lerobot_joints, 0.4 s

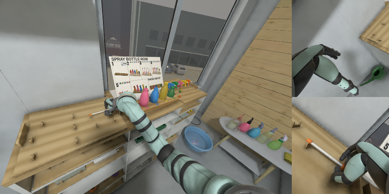R joints 56 20 -8 99 49 -95 55, 666 -117 18, 23 24 -95, 96 10 25, 9, tips 14 24 90, 15 55 91, 5 36 62. L joints 34 112 34 103 150 -122 74, 411 373 335, 0 0 -100, -100 0 0, 81, tips 13 10 103, 18 -89 104, 3 -90 105. Torso joints 131. Base. Head -31 19. Camera 226 -47 415, 68 -49 -55, -50 -85 15
{"right_j1.pos": 56.0, "right_j2.pos": 20.3, "right_j3.pos": -8.0, "right_j4.pos": 99.0, "right_j5.pos": 49.5, "right_j6.pos": -94.9, "right_j7.pos": 54.5, "right_grip.pos": 11, "right_thumb_x.pos": 14.3, "right_thumb_y.pos": 24.0, "right_thumb_z.pos": 90.0, "right_index_x.pos": 14.8, "right_index_y.pos": 55.0, "right_index_z.pos": 91.3, "right_middle_x.pos": 4.9, "right_middle_y.pos": 36.4, "right_middle_z.pos": 61.5, "left_j1.pos": 34.1, "left_j2.pos": 112.0, "left_j3.pos": 34.0, "left_j4.pos": 103.4, "left_j5.pos": 149.7, "left_j6.pos": -122.5, "left_j7.pos": 74.3, "left_grip.pos": 100, "left_thumb_x.pos": 12.7, "left_thumb_y.pos": 10.4, "left_thumb_z.pos": 103.3, "left_index_x.pos": 17.8, "left_index_y.pos": -89.1, "left_index_z.pos": 104.3, "left_middle_x.pos": 3.4, "left_middle_y.pos": -89.5, "left_middle_z.pos": 105.2, "t1.pos": 130.7, "forward.pos": 0.0, "left.pos": 0.0, "turn_left.pos": 0.0, "pan.pos": -31.4, "tilt.pos": 19.3}

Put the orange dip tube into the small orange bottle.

{"right_j1.pos": 55.8, "right_j2.pos": 20.2, "right_j3.pos": -8.3, "right_j4.pos": 98.5, "right_j5.pos": 48.8, "right_j6.pos": -93.7, "right_j7.pos": 54.0, "right_grip.pos": 2, "right_thumb_x.pos": 14.3, "right_thumb_y.pos": 27.7, "right_thumb_z.pos": 90.3, "right_index_x.pos": 14.8, "right_index_y.pos": 48.1, "right_index_z.pos": 91.7, "right_middle_x.pos": 5.1, "right_middle_y.pos": 36.5, "right_middle_z.pos": 62.3, "left_j1.pos": 34.0, "left_j2.pos": 112.1, "left_j3.pos": 34.0, "left_j4.pos": 103.3, "left_j5.pos": 149.6, "left_j6.pos": -122.3, "left_j7.pos": 74.1, "left_grip.pos": 100, "left_thumb_x.pos": 12.7, "left_thumb_y.pos": 10.4, "left_thumb_z.pos": 103.3, "left_index_x.pos": 17.8, "left_index_y.pos": -89.1, "left_index_z.pos": 104.3, "left_middle_x.pos": 3.4, "left_middle_y.pos": -89.5, "left_middle_z.pos": 105.2, "t1.pos": 130.6, "forward.pos": -0.1, "left.pos": 0.0, "turn_left.pos": 0.0, "pan.pos": -31.4, "tilt.pos": 19.3}
